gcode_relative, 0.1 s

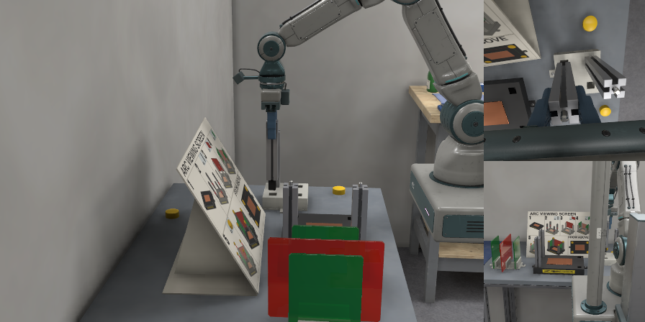R 558 13 208, 0 0 -100, -4 -100 0, 30. Base. Camera 495 1586 619, 9 -95 -30, -100 -9 -2

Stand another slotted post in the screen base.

G91 G1 X-3.8 Y7.9 Z6.1 A0.0 B0.0 C0.0 S0.0
